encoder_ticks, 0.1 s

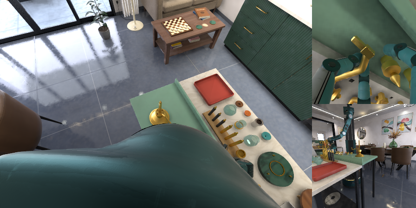R joints 68 20 51 25 -90 57, 233 -319 791, -14 -8 -99, -61 -78 15, 26, tips 0 -10 154, 38 22 152, -8 5 153. Torso joints 825. Base. Camera 91 18 1700, 44 13 -89, 28 -96 0
2823,2274,2623,2335,1024,2696,26,0,-10,154,38,22,152,-8,5,153,825,0,0,2048

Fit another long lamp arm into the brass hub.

2843,2273,2628,2362,1011,2689,20,0,-4,150,39,22,152,-5,3,152,825,0,0,2048
